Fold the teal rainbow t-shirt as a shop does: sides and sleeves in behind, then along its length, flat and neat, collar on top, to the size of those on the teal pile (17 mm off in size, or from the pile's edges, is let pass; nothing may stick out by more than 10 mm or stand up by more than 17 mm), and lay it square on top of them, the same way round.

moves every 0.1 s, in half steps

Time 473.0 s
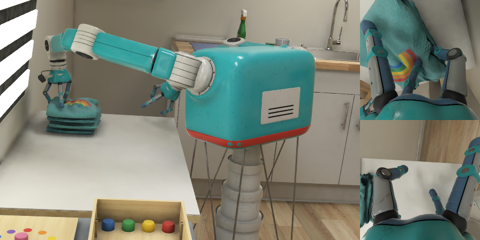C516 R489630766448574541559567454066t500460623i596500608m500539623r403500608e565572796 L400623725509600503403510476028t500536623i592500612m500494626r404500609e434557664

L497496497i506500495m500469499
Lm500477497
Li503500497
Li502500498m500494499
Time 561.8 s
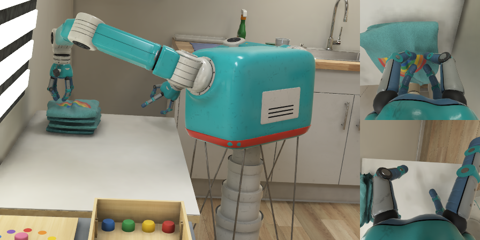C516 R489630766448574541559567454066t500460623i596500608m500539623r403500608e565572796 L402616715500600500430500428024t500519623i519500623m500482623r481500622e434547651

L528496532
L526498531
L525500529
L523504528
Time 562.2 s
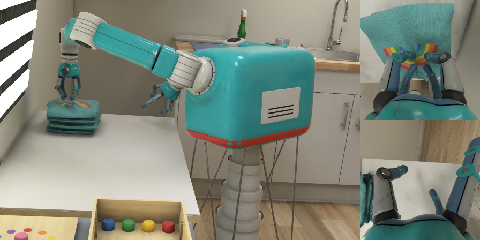C516 R489630766448574541559567454066t500460623i596500608m500539623r403500608e565572796 L408616723500600500430500428026t500520623i520500623m500481623r480500623e435547656

L523508528e505498525
L519514521
L510522509
L503526499
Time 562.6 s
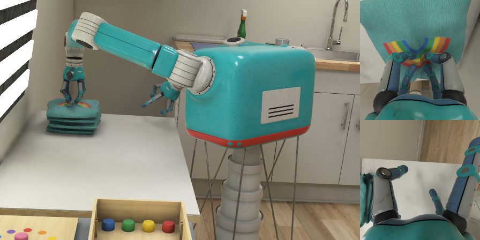C516 R489630766448574541559567454066t500460623i596500608m500539623r403500608e565572796 L411621726500600500431500428026t500520623i520500623m500481623r480500623e435548661

L501522498
L504516499
L504510499
L504506499
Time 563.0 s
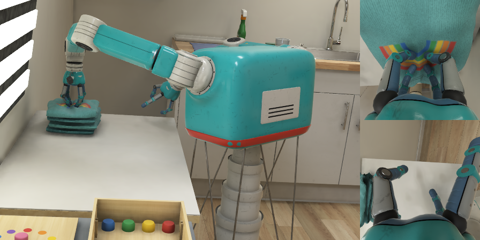C516 R489630766448575541559567454066t500460623i596500608m500539623r403500608e565572796 L411624727500600500430500428026t500520623i520500623m500481623r480500623e435550661

L506504500
L509502499
L507502498
L504502499
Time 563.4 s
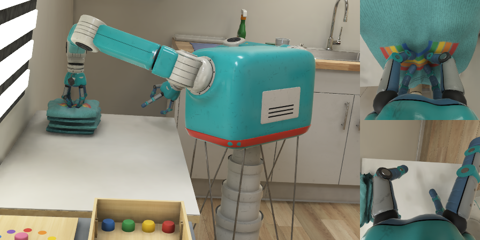C516 R489630766448574541559567454066t500460623i596500608m500539623r403500608e565572796 L413625727500600500431500428025t500520623i520500623m500481623r480500623e435550661

Lm500499500
L503500499
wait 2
L503482499i501500501m500498501r500500501
L503464499
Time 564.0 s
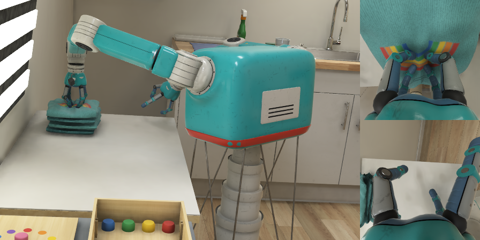C516 R489630766448575541559567454066t500460623i596500608m500539623r403500608e565572796 L413624727500600500431500428026t500520623i520500623m500481623r480500623e435549661

L501460498
L502466501
L510472503i499500500m500501500
L518476508
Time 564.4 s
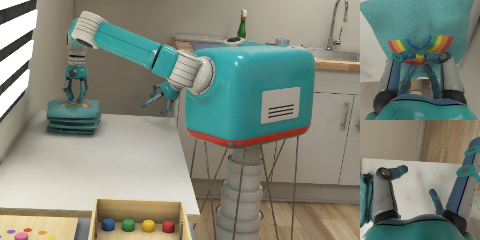C516 R489630766448575541559567454066t500460623i596500608m500539623r403500608e565572796 L413618727500600500430500428027t500520623i521500624m500479624r480500624e436546660

L527484513
L531494514
L531504514
L527512513
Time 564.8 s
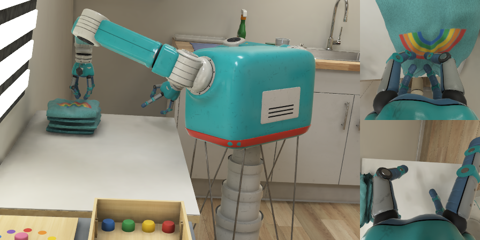C516 R489630766448575541559567454066t500460623i596500608m500539623r403500608e565572796 L420616730500600500430500428026t500520623i520500624m500480623r480500624e436545661

L518520508
L506526500
L501524496
L503520499
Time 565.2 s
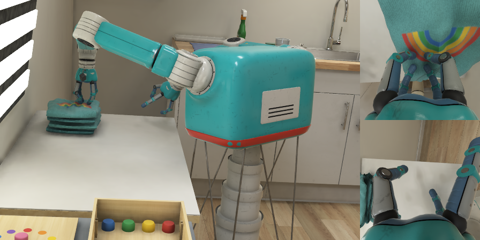C516 R489630766448575541559567454066t500460623i596500608m500539623r403500608e565572796 L422622731500600500431500428026t500520623i520500624m500480623r480500624e436547663

L504512499
L504508499
L507506498m500499500
L509504499i501500500r500500499
